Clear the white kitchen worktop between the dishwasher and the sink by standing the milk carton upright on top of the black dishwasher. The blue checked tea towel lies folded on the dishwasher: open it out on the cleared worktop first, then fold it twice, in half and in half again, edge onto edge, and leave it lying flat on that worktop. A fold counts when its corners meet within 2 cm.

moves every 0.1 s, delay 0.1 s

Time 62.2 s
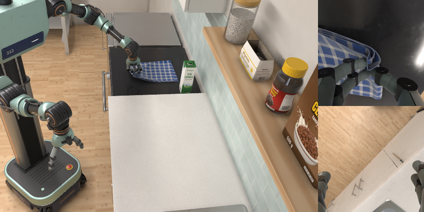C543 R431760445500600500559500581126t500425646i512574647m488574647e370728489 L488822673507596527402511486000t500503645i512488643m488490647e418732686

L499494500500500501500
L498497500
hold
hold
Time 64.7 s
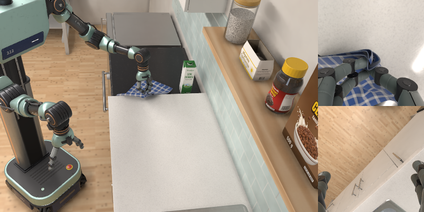C543 R431760445500600500559500581126t500425646i512574647m488574647e370728489 L507808603511598483419499442000t500502645i512488643m488490647e429752651

L518504462494493494500
L517504463494493494500
L516504462494492494500
L514504462495492494500
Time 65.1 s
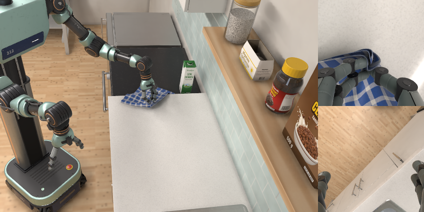C543 R431760445500600500559500581126t500425646i512574647m488574647e370728489 L516810585521595476426500433000t500502645i512488643m488490647e431754636

L510503460495492494500
L505503459495492494500
L500504458494492493500
L496504458494493492500m500529485
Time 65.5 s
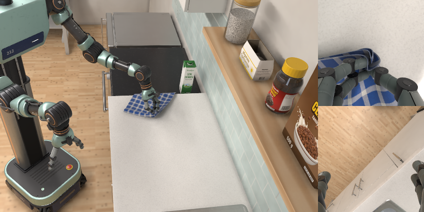C543 R431760445500600500559500581126t500425646i512574647m488574647e370728489 L521812567532591472435500424000t500502645i512488643m488490647e431754622

L494503457494493491500
L494503458494492490500
L494504459493492489500
L494504461492493489500
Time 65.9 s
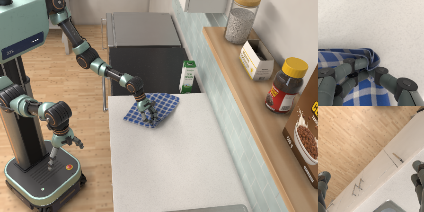C543 R431760445500600500559500581126t500425646i512574647m488574647e370728489 L519814548547582469444501417000t500502645i512488643m488490647e425757610

L493503467494494490500i500511495
L493501473495495492500
L494499483496497494500
L496498492
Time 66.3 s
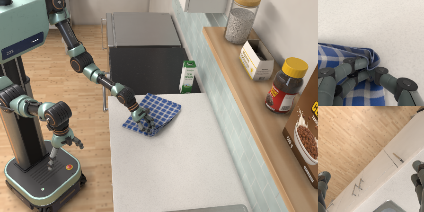C543 R431760444500600500559500581126t500425646i512574647m488574647e370728489 L517815534560572466451500413000t500502645i512488643m488490647e419758601

L498498497
hold
L499499501
hold
hold
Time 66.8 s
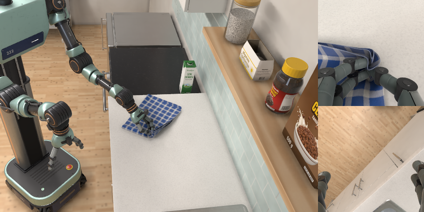C543 R431760444500600500559500581126t500425646i512574647m488574647e370728489 L516815532561571466451500413000t500502645i512488643m488490647e417758600

hold
hold
L500499502
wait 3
Lt500472480m500528485
Lt500484489i500505498m500517491
Lt500507498i500494502m500498497
Lt500522501i500487504m500486500
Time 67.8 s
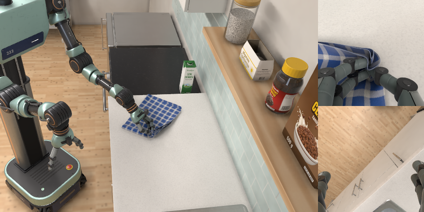C543 R431760444500600500559500581126t500425646i512574647m488574647e370728489 L517815533561571466451500413000t500503645i512488643m488490647e418758600

Lt500525501i500486504m500483500
Lt500520502
Lt500508500i500496500m500493500
Lt500501500i500499500m500498500
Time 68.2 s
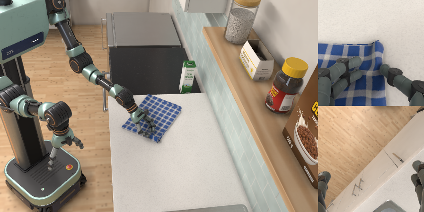C543 R431760444500600500559500581126t500425646i512574647m488574647e370728489 L517815533561571466451500413032t500525645i512476647m488476646e418758600

L498498501t500501500i500499500m500499500
L498494501
L499489500t500502500i500498500m500498500
L499483501i500498500
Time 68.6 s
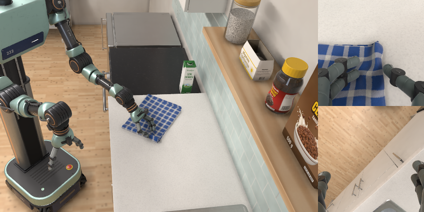C543 R431760444500600500559500581126t500425646i512574647m488574647e370728489 L516814533561571466451500413037t500528645i512474647m488474646e417758600

L499477501
L499475501
L499476500
L499481500
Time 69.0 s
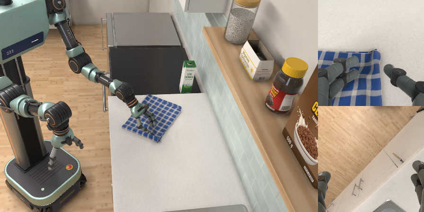C543 R431760444500600500559500581126t500425646i512574647m488574647e370728489 L516804533561571466451500413039t500529645i512472647m488473646e416759601

L499487501
hold
hold
hold
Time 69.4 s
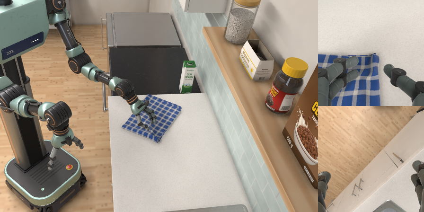C543 R431760444500600500559500581126t500425646i512574647m488574647e370728489 L516800533561571466451500413040t500529645i512472647m488473646e416759601

hold
L500498500
R499500501
R499502501 L499498501
R498503501e501502499 Le501503499
R498504501e501504499 Le501506498
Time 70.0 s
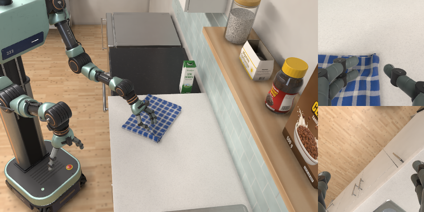C543 R431761444500600500559500581126t500425646i512574647m488574647e370728489 L517800533561571466451500413040t500529645i512472647m488473646e416759601

R499506501e501506499 Le502507498
R499508501e501506499 Le502507498
R499509501e501508499 Le502508498
R499511501e501510499 L499498500e502510497
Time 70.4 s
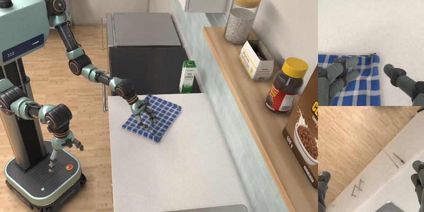C543 R431764444500600500559500581126t500425646i512574647m488574647e370732489 L516800533561571466451500413040t500529645i512472647m488473646e416762601

R499512501e501511499 Le502511497
R499513501e501512499 Le503512497
R498514501e501513499 Le503513497
R498515501e501515499 Le503514497
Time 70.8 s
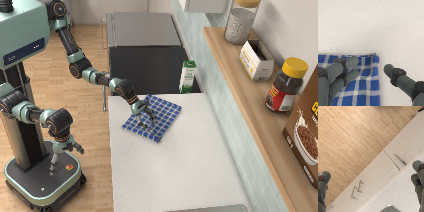C543 R431770444500600500559500581126t500425646i512574647m488574647e370737489 L516800533561571466451500413040t500529645i512472647m488473646e417768600

R499517501e501516499 Le503515497
R499518501e501516499 Le504516496
R499519501e501518499 Le504516496
R499519501e501518499 Le505516496
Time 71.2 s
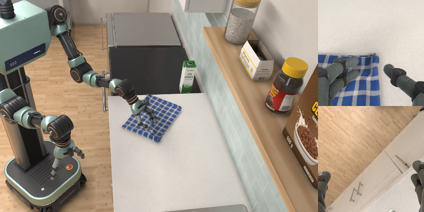C543 R431778444500600500559500581126t500425646i512574647m488574647e370745489 L516800533561571466451500413040t500529645i512472647m488473646e417775599

R499520501e501518499 Le505516496
R499520501e501518499 Le505515495
R498521501e500519499 Le505515495
R498521501e500519499 Le506515495
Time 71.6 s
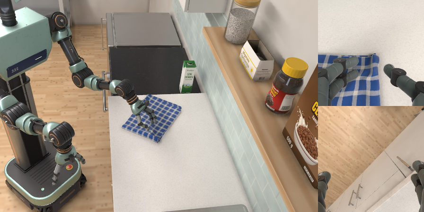C543 R431787444500600500559500581126t500425646i512574647m488574647e370755489 L516800533561571466451500413040t500529645i512472647m488473646e419783598

R499521500e501519499 Le506515495
R499522501e501520499 Le506515495
R499521501e500519500 Le506514495
R499521501e501519500 Le507513495
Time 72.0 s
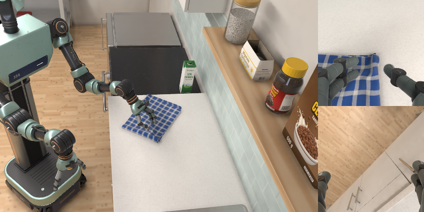C543 R431797444500600500559500581126t500425646i512574647m488574647e370764489 L516800533561571466451500413040t500529645i512472647m488473646e421790596

R499520501e501518499 Le507513494
R499519501e501518499 Le507513494
R499520501e501519499 Le507513494
R498520501e501519499 Le507513494
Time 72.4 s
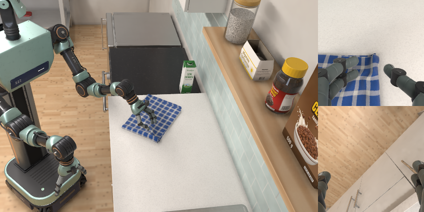C543 R431807444500600500559500581126t500425646i512574647m488574647e370773489 L516800533561571466451500413040t500529645i512472647m488473646e424796594

R498519501e501519499 Le507512494
R499518501e501518499 Le507512494
R499517501e501518499 Le507512494
R499516501e502517499 Le507511494
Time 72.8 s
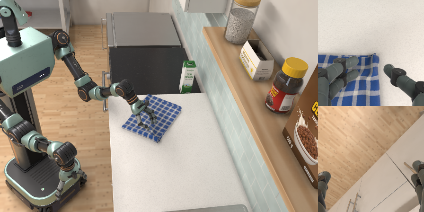C543 R431816444500600500559500581126t500425646i512574647m488574647e370783489 L516800533562571466451500413040t500529645i512472647m488473646e427802592

R499514500e502516499 Le507510494
R499513500e501514499 Le506509495
R499513501e501512499 Le505507496
R499511501e501510499 Le504506497
